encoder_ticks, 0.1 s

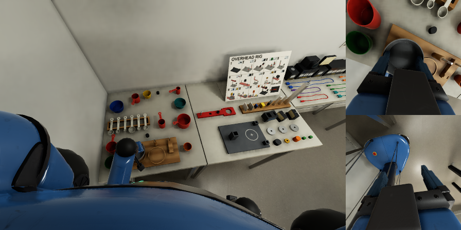R joints 0 -55 144 0 -89 0, 123 -215 54, 0 0 -100, 0 -100 0, 94. L joints 2 -32 140 -8 -95 32, 279 255 81, 21 15 -97, 58 -81 0, 72. Torso joints 716. Base. Head 12 58. Camera 98 14 807, 52 11 -85, 21 -98 0
2043,1426,3683,2048,1035,2053,94,2072,1682,3644,1953,963,2412,72,716,0,0,2048,2184,2707

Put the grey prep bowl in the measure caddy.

2043,1426,3683,2048,1034,2053,94,2074,1681,3639,1953,969,2410,84,716,0,0,2048,2184,2707
